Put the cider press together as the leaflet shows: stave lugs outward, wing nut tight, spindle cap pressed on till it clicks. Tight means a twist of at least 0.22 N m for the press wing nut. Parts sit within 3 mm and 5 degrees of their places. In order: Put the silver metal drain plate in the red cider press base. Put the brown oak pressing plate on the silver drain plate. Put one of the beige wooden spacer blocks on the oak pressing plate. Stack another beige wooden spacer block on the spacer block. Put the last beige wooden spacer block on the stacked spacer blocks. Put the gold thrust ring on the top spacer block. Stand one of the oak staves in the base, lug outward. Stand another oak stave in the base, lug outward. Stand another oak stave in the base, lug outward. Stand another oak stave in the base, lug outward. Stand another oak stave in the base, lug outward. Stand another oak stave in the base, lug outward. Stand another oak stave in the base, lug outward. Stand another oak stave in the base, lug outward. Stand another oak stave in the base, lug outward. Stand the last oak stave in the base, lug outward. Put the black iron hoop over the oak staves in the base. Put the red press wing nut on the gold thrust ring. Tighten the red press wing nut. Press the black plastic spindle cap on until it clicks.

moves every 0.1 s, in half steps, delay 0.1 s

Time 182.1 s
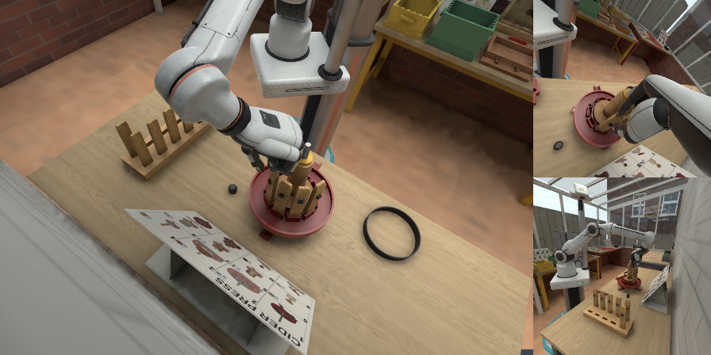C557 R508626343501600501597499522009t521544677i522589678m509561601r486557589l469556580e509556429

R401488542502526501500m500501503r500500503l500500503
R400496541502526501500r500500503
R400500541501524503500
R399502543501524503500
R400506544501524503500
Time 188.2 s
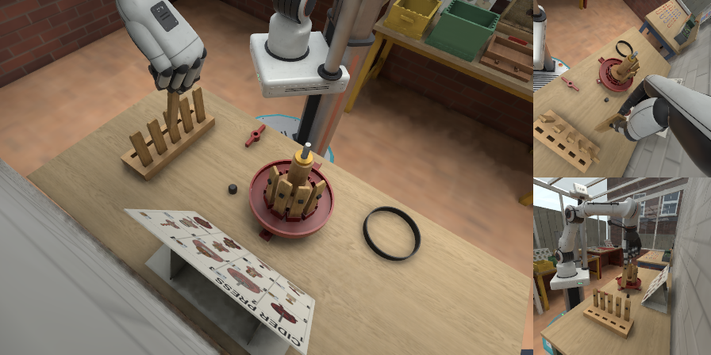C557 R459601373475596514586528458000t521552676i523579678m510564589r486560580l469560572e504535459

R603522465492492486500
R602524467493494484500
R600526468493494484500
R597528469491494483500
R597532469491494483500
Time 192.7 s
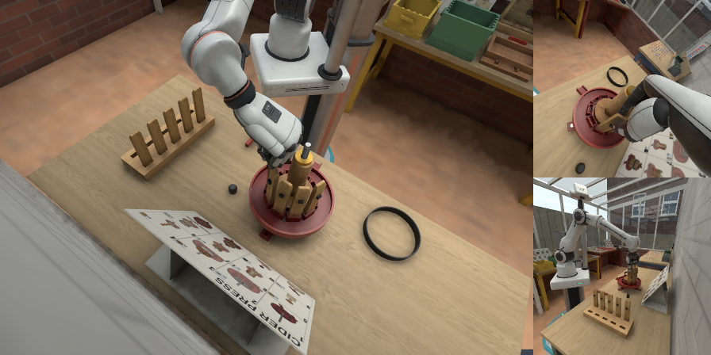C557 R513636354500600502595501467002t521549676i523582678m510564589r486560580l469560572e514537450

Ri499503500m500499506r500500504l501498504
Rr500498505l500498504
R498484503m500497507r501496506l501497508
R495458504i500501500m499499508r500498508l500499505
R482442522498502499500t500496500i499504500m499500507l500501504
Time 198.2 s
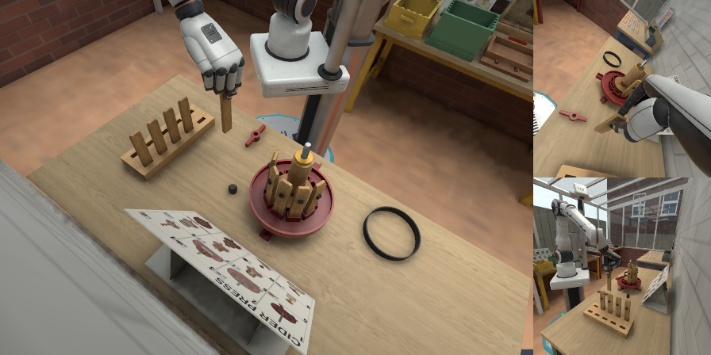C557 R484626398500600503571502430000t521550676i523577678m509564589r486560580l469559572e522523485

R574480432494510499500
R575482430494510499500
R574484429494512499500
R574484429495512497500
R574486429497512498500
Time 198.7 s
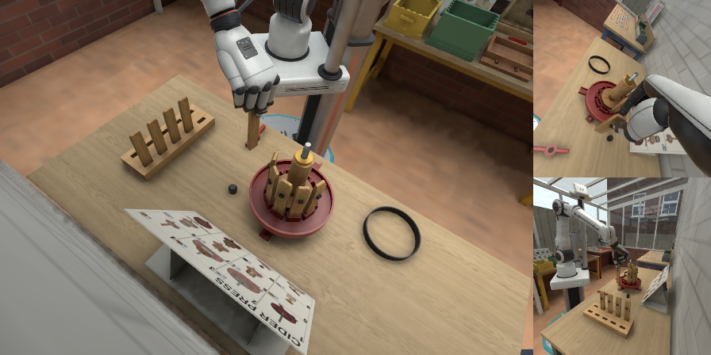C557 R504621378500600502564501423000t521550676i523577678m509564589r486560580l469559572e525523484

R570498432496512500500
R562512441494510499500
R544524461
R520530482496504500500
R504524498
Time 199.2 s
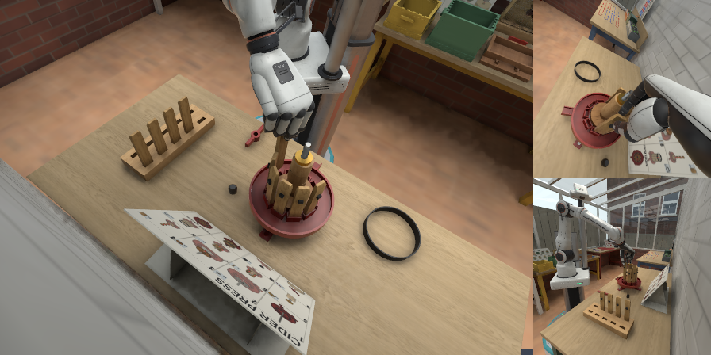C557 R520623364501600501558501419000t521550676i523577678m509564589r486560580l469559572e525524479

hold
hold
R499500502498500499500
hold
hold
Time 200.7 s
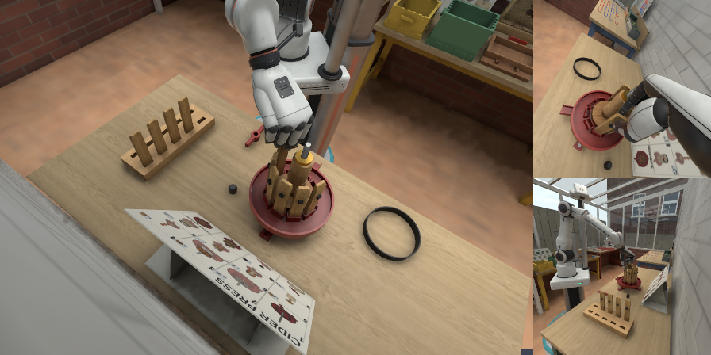C557 R520631363501600501557500418000t521550676i523578678m509564589r485561579l469559572e525525476

R498508503
R498510503
R499510502
R501508503
R501508503t501507498i501493498
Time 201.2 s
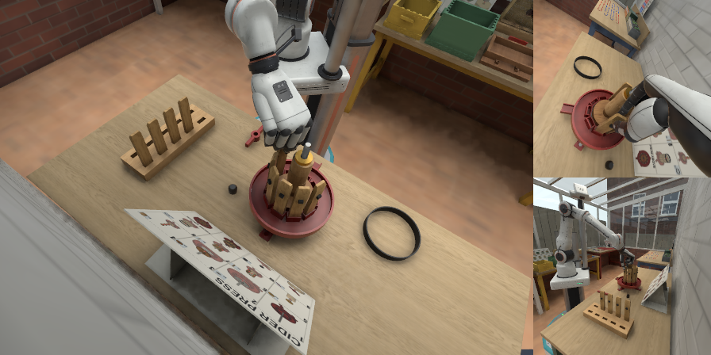C557 R520633363501600501557500418000t521550676i523578678m509564589r485561579l469559572e524525475

R499510502t499500500i500499500
R499508502t500499500i500501500
Rt500499500i500502500
Rt501499500i500502500
Rt500498500i499503500
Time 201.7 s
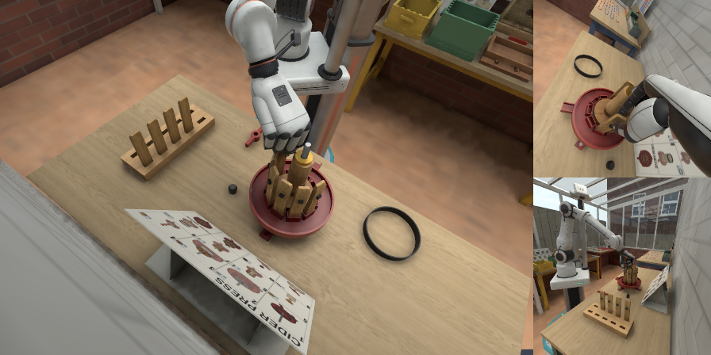C557 R520636364501600501557500418003t521548676i523580678m509564589r485561579l469559572e524525474

hold
Rt500499500i499504500m500500503r500499502l500499502
Rt500501500m500496506r501496505l501496504
Ri499503500m500499507r500498508l500499506
Ri500502500m500497507r500499505l501499504
R499486502m500498505r500500503
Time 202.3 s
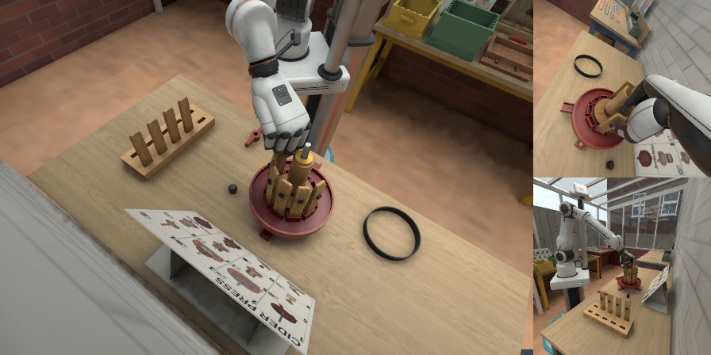C557 R520636364501600501557500418004t521547676i522584678m509561595r486557585l469556577e524525474

R498460503i499503500m500499504r500500503l501500502
R482444515501498498500t500496500i499506500m500500503r500500503l500500502
R452448535502494497500i499504500m499501503r500500503l500500502
R424464551503490495500m499501503r500500503l500500502
R412482560505488496500r500500503l501500502
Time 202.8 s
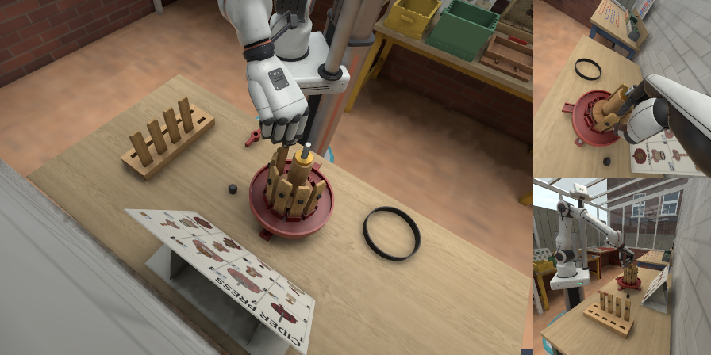C557 R515626367502600501559499419009t521544676i522589678m509560602r486557590l469557581e525524479

R407496564507488495500m500501502l501500502
R407504564507488495500m500501502l501500502
R406508561507488495500l500499502
R408510562509486496500
R405512563510486499500
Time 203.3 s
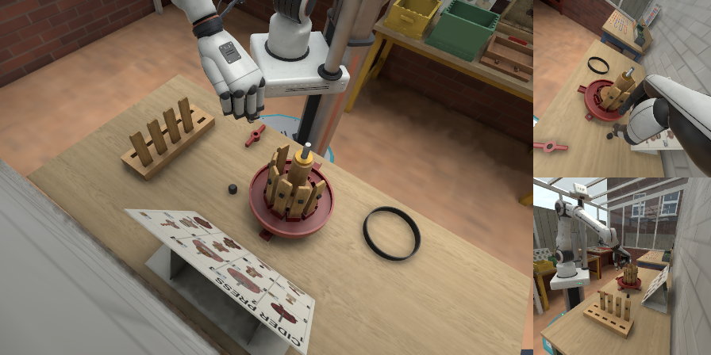C557 R489625384507600504568498427011t521543676i522590678m509562605r486557593l469556584e517525478

R406514561508488498500l501500500
R409518561509488496500
R408520562509488496500
R409522561508488498500
R411526562510488499500
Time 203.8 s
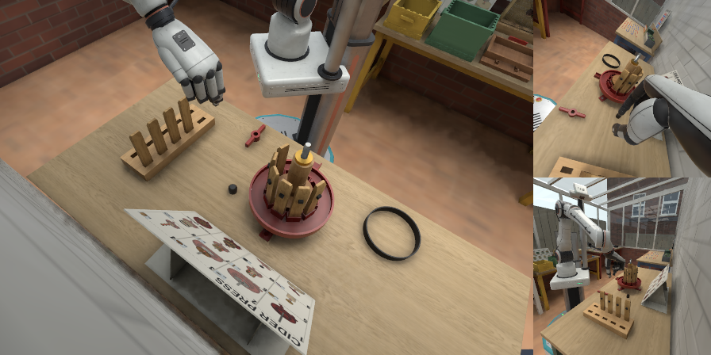C557 R467628398509599509575499434011t521543676i522590678m509562605r486557593l470556584e506529474

R416532557510488499500
R429542551507490500500
R446546540504492500500
R474542522
R493528508
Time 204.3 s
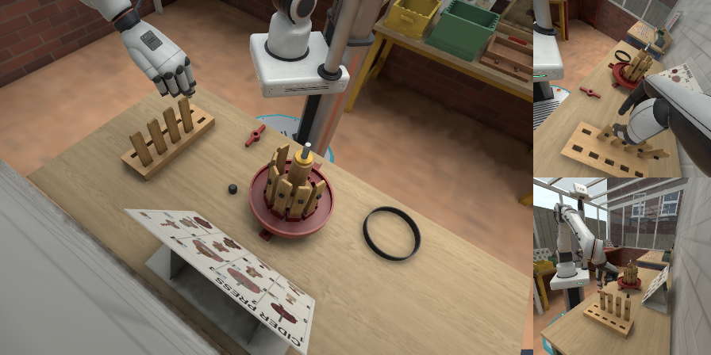C557 R446638412510598515581501441011t521543676i522590678m509562605r486557593l470556584e491536470

R502512504
hold
hold
hold
R502512501
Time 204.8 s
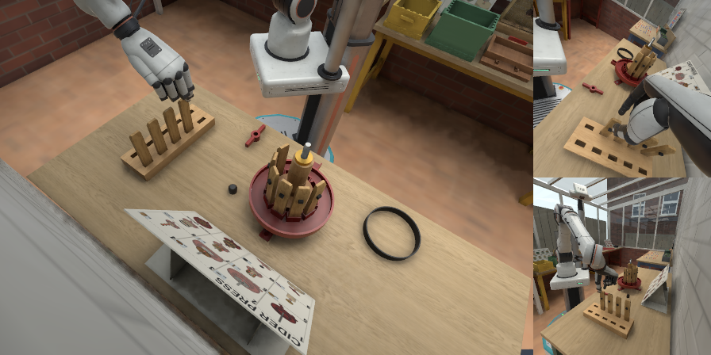C557 R445641413509598516581502442011t521543676i522590678m509562605r486557593l470556584e489537469

R499524502
R499528502500498500500
R499526502t500502500i500497500
R501518503t500504500i500495500
R502512504i500495500
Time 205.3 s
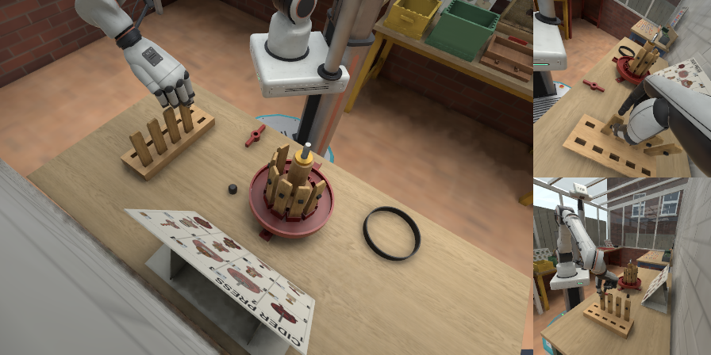C557 R445648412509598516582502443009t521545676i522588678m509562605r486557593l470556584e487539467

Rt500503500i500495500
Rt500503500i501495500
Rt500503500i501494500
Rt500503500i501494500
Rt500499500i500499499
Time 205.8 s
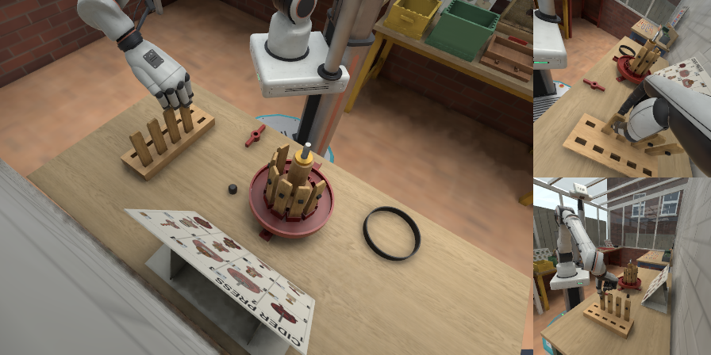C557 R445649412509598516582502443001t521549676i523580679m509562605r486557593l470556584e486540467

Rt501505499i501495498m500500499r500500499l500500499
Rt501511497i501490496m500499495r500500496l500500496
Rt501515495i502486495l501500496
R501494503m500500495r500500496l501501496
R501474503t502514496m500500495r500500496l501501496
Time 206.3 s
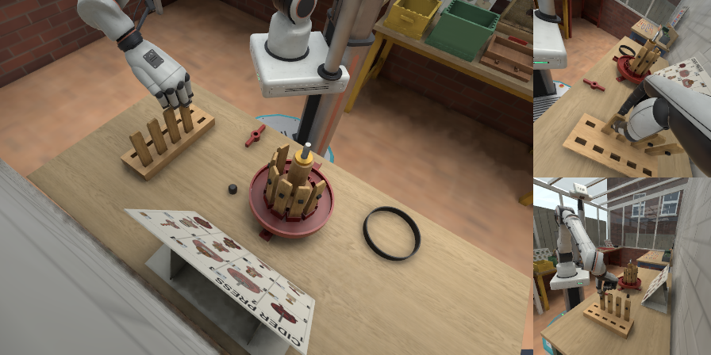C557 R445649412509598516582502442000t521551676i523578678m509561600r486557589l470556580e486540467

R506450501500502500500r500501496
R522438494500506500500m500500496r500501496l500501497
R543438486502512501500m500500496r500501496l500501497
R567446472503520499500
R586456464501528498500m500500496r499501497l500501497
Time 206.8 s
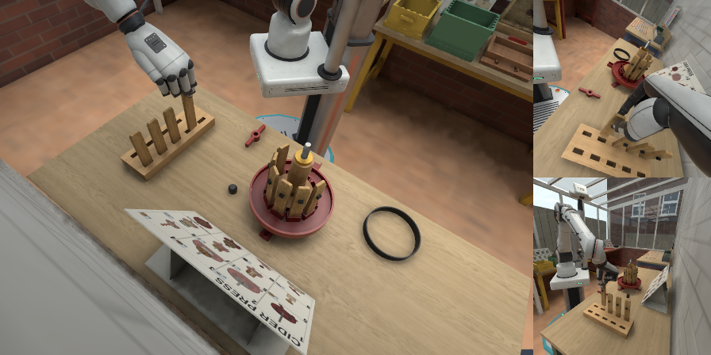C557 R453635409510598516576502435000t521551676i523579678m509562594r486558583l470558575e497533472

R597462461501530498500
R599466461498530499500m500501497r499502498l500501498
R598470460498532499500
R598472460498532499500m500502498r500502499
R598474460498530499500
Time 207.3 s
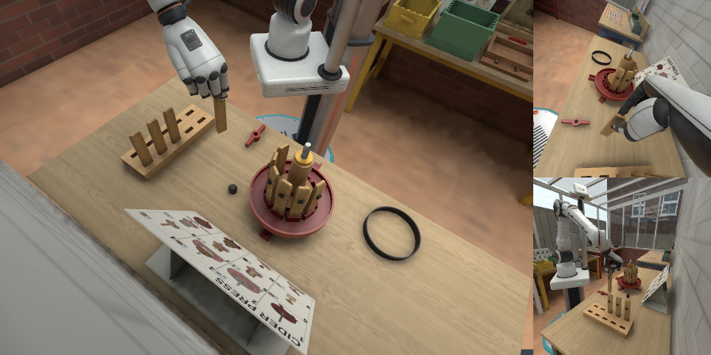C557 R480626398515598514554504416000t521551676i523579678m509563590r486560580l469559572e517525481

R599476458497532498500
R597478457497532498500
R600480456496532500500
R601482454496532500500
R599484453496532500500
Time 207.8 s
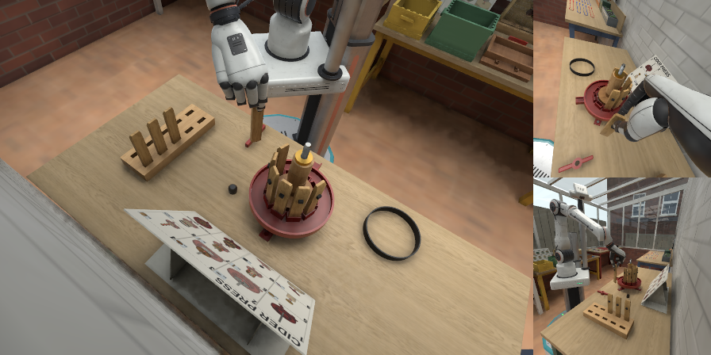C557 R504622387518598510530504405000t521551676i523579678m509564589r486561580l469559572e528522491

R593488448496532500500
R588494440493532500500
R571508437492528502500
R554518439492524502500
R530528460493514500500
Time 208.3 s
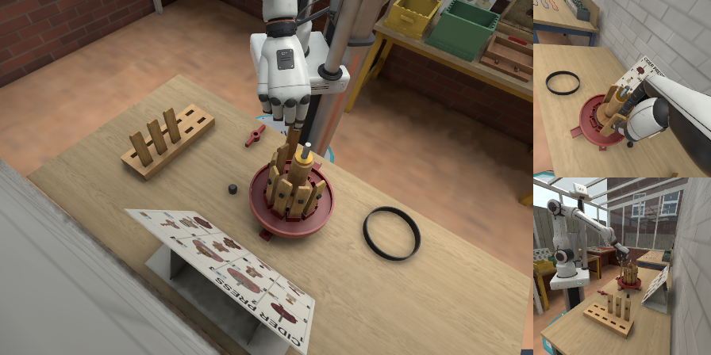C557 R528622370518598502501501400000t521551676i523579678m509564589r486561580l469559572e531522494

R511530485
R499520502496502500500
hold
hold
hold
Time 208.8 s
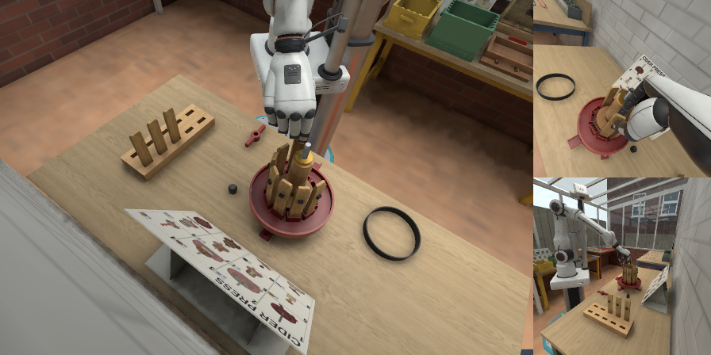C557 R530627368518598499498499400000t521551676i523579678m509564589r486561580l469559572e530522492

hold
R499502502
R499508502503502499500
R501510503
R501508503
R500508504
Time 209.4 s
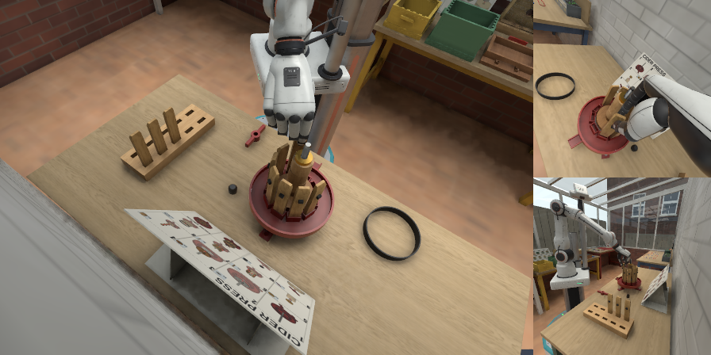C557 R530628368519598500497500400000t521551676i523579678m509564589r486561580l469559572e530522491

R498510503
R499510502
R499508502
R499508502
R499510502
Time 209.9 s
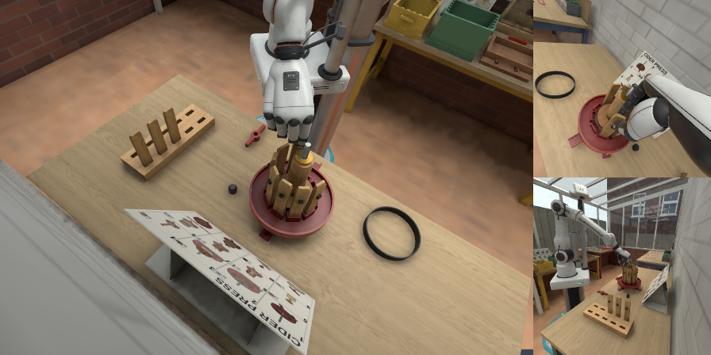C557 R530631368519598500497500400000t521551676i523579678m509564589r486561580l469559572e530523490

R501510503
R501508503
R498508503497500501500
R498510503t502511497i502490497
R500510504t501504499i501497499
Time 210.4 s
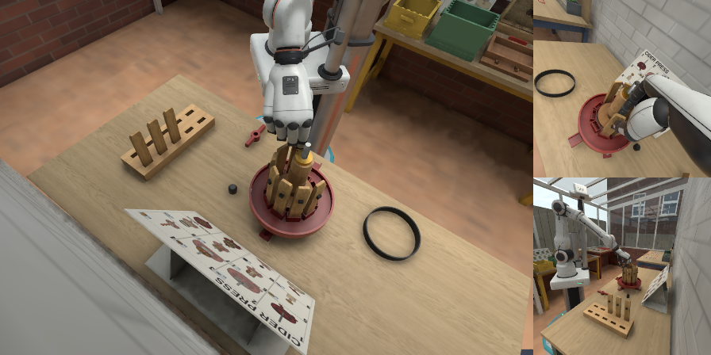C557 R530634368518598499497500400000t521551676i523579678m509564589r486561580l469559572e530523488

R499508502t500499500i500501500
Rt500499500
Rt500498500i499501500
Rt500498500i499502500
Rt500498500i499503500
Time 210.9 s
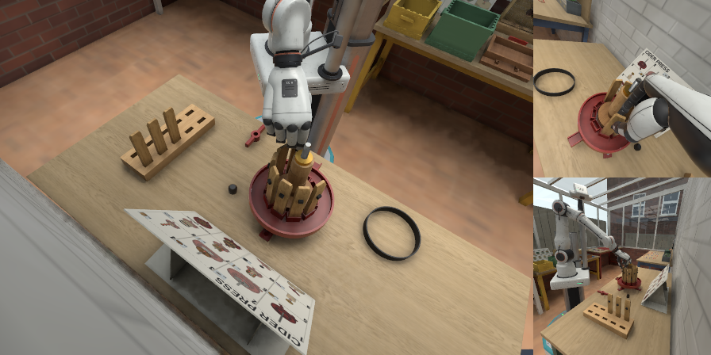C557 R530636368518598499497499400003t521548676i523581678m509564589r486561580l469559572e530523487

hold
Rt501500500i499503500m500497505r500499502l501498505
Ri500503500m500499505r500497509l500498505
Rm500499510r500498506l501498508
R501498503m500500506
